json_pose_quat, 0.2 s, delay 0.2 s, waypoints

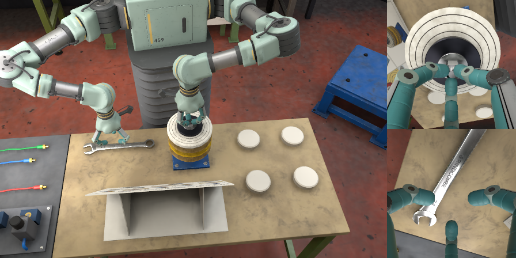R 317 -272 869, 4 -1 -100, 99 -11 4, 48, tips 0 -32 133, 27 16 132, -28 16 133. L 400 8 1018, 1 0 -100, -100 -9 -1, 10, tips 0 12 144, 11 -6 144, -12 -7 144. Base. Camera 1101 -131 1936, -58 13 -80, 21 98 0
{"right": {"position": [0.317, -0.272, 0.869], "rotation": [0.015, 0.746, 0.666, 0.011], "gripper": 0.048, "thumb": [0.000, -0.032, 0.133], "index": [0.027, 0.016, 0.132], "middle": [-0.028, 0.016, 0.133]}, "left": {"position": [0.400, 0.008, 1.018], "rotation": [0.002, -0.739, 0.674, -0.002], "gripper": 0.010, "thumb": [0.000, 0.012, 0.144], "index": [0.011, -0.006, 0.144], "middle": [-0.012, -0.007, 0.144]}, "base": [0.000, 0.000, 0.000]}

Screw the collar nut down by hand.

{"right": {"position": [0.317, -0.271, 0.869], "index": [0.028, 0.016, 0.133]}, "left": {"position": [0.399, 0.009, 1.015], "rotation": [0.002, -0.467, 0.884, 0.000], "gripper": 0.012, "thumb": [0.000, -0.007, 0.132], "index": [-0.014, 0.009, 0.124], "middle": [0.013, 0.008, 0.125]}}
